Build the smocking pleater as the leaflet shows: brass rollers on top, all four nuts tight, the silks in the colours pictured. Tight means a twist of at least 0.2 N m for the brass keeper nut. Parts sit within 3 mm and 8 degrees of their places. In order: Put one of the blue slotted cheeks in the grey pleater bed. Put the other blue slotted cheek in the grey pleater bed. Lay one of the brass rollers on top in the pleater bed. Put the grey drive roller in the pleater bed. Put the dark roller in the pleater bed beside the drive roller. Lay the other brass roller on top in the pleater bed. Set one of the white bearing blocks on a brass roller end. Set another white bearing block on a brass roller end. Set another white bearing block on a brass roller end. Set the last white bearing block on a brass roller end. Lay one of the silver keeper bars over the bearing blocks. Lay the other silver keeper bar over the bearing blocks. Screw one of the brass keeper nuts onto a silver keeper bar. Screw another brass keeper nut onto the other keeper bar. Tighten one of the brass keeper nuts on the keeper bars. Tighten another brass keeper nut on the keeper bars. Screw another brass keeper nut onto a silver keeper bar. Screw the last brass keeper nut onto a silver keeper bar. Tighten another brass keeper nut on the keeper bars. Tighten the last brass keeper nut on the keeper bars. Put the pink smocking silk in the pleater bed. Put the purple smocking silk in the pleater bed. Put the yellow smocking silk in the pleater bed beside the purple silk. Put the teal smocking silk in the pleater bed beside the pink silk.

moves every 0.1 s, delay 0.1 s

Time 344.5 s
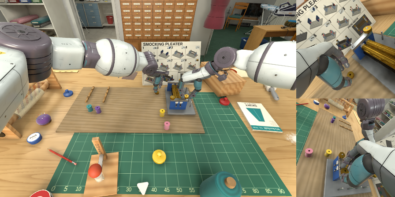C541 R551612387500600500410500544015t522539653i535575655m509575654e646536292 L514628425500600499466499406030t522467653i534417655m509416655e421533333 E500541

L500500500
hold
L500500500501500500500
hold
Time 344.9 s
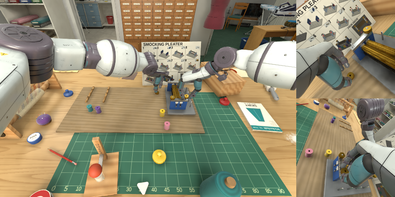C541 R551612387500600500410500544015t522539653i535575655m509575654e646536292 L515629426500600500466500406030t522467653i534417655m509416655e421534334 E500541

hold
L500500500
L500505500
L500512500
L500519499
